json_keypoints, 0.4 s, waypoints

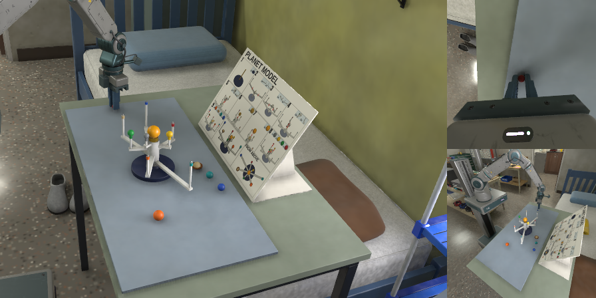R 507 354 27, 0 0 -100, 39 -92 0, 14. Base. Camera 327 -1138 865, 31 77 -56, 95 -31 9
{"arm": {"points": [507.3, 354.3, 146.8, 500.1, 369.9, 26.8, 513.4, 338.4, 26.8]}, "base": [0.0, 0.0, 0.000]}

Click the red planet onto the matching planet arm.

{"arm": {"points": [514.2, 341.1, 206.8, 509.2, 350.8, 86.9, 517.0, 332.3, 86.7]}}
